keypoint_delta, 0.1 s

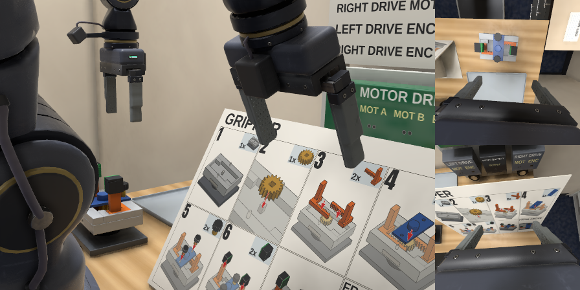R 94 108 495, 33 91 26, 61 0 -79, 110. L -183 146 932, 0 100 0, -55 0 83, 110. Base. Camera 379, 0 22 98, 100 -1 0

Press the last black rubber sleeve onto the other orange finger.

done
